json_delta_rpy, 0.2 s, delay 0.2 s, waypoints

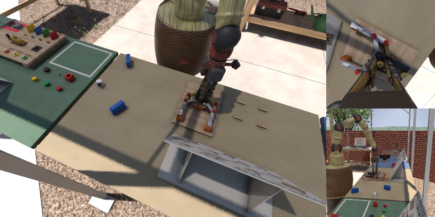R 479 83 937, 1 0 -100, -98 -18 -1, 26. Base. Camera 950 -89 1501, -55 -1 -83, -7 100 4

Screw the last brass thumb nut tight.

{"arm": {"position": {"x": 2.0, "y": 0.1, "z": 0.0}, "rotation": {"roll": 0.0, "pitch": 0.1, "yaw": 57.3}}, "base": {"forward": 0.6, "left": 0.1, "turn_left": 0.0}}
